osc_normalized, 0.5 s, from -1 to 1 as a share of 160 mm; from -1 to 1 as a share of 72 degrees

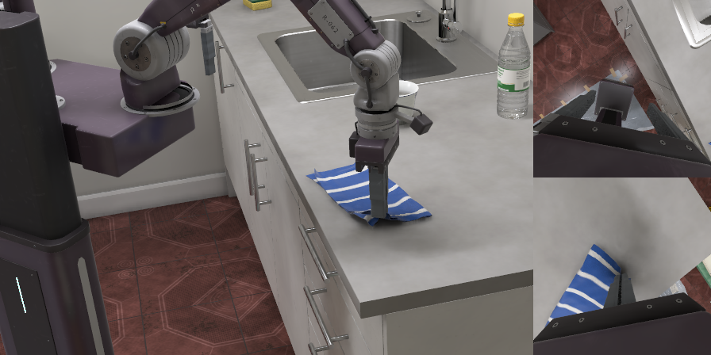R 105 -612 30, 0 0 -100, -97 -23 0, 3. L 343 -24 128, 0 0 -100, 0 -100 0, 110. Camera -1067 -1239 787, 72 53 -46, 55 -83 -9

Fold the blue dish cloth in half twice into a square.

[0.087, -0.027, 0.150, -0.001, 0.002, 0.000, 1.00, 0.002, 0.002, 0.000, 0.000, 0.000, 0.000, -1.00]
